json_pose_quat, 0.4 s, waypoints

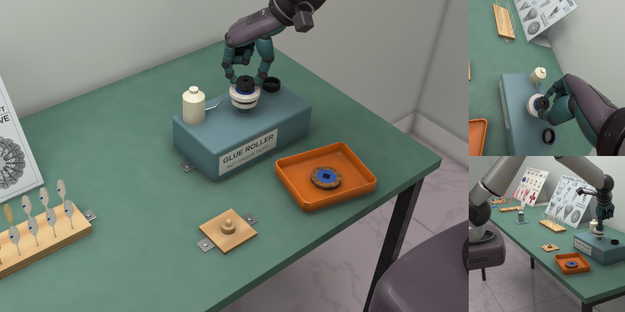R 615 60 145, 0 0 -100, 58 81 0, 16, tips 15 25 125, 15 67 125, 7 45 70, -10 42 61, -22 41 55. Camera -167 581 791, 63 -41 -66, -51 -86 4
{"arm": {"position": [0.615, 0.060, 0.145], "rotation": [0.002, -0.307, -0.952, -0.001], "gripper": 0.016, "thumb": [0.015, 0.025, 0.125], "index": [0.015, 0.067, 0.125], "middle": [0.007, 0.045, 0.070], "ring": [-0.010, 0.042, 0.061], "little": [-0.022, 0.041, 0.055]}}

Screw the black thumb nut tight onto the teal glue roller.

{"arm": {"position": [0.615, 0.061, 0.146], "rotation": [0.003, -0.307, -0.952, 0.000], "gripper": 0.023, "thumb": [0.012, 0.020, 0.125], "index": [0.019, 0.071, 0.125], "middle": [0.007, 0.045, 0.069], "little": [-0.022, 0.041, 0.056]}}
